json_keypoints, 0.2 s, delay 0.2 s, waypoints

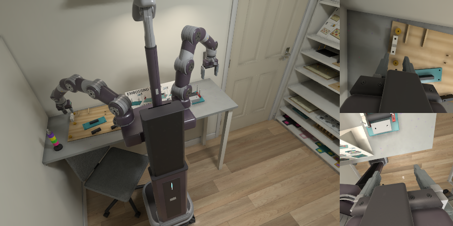R 231 -470 330, 0 0 -100, 0 -100 0, 94. L 511 569 119, 37 -2 -93, -5 -100 1, 40. Base. Camera -912 198 1094, 73 -23 -65, -34 -94 -5
{"right": {"points": [231.1, -469.8, 449.6, 230.9, -412.7, 329.6, 230.9, -526.7, 329.6]}, "left": {"points": [466.7, 571.5, 230.2, 509.6, 538.5, 118.9, 512.3, 598.8, 118.5]}, "base": [0.0, 0.0, 0.000]}

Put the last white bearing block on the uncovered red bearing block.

{"right": {"points": [230.9, -469.8, 449.6, 230.8, -412.9, 329.6, 230.8, -526.9, 329.6]}, "left": {"points": [489.2, 579.0, 187.5, 533.9, 546.8, 76.7, 536.4, 607.1, 76.7]}, "base": [0.0, -0.1, 0.000]}
